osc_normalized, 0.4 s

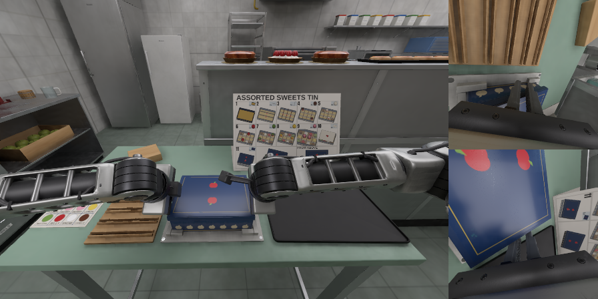R 437 -127 912, 56 -6 -83, 82 -8 56, 12. L 460 108 912, 56 -5 -82, 82 -9 57, 12. Base. Camera 127 -9 1271, 84 -9 -54, -10 -99 0

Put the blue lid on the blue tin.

[0.000, 0.001, -0.057, 0.000, 0.000, 0.000, 0.76, -0.001, 0.000, -0.059, 0.000, 0.000, 0.000, 0.77, 0.000, 0.000, 0.000]
